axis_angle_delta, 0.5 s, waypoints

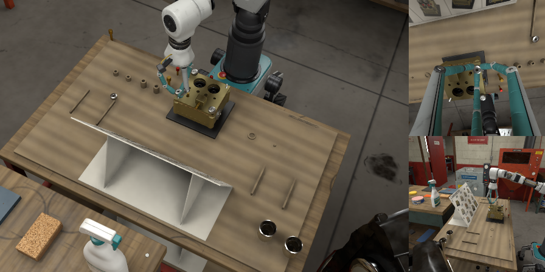R 672 61 141, 2 1 -100, -57 -82 -2, 15, tips 0 -13 199, 12 8 199, -12 7 200. Base. Camera 1451 535 1250, -51 -24 -83, -51 86 7

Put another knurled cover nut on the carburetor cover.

position: 0.0 0.1 -0.9; gripper: 0.0; thumb: 0.0 0.8 -0.2; index: -1.1 -0.7 -0.4; middle: 1.2 -0.6 -0.5
base: 0.0 0.0 0.0
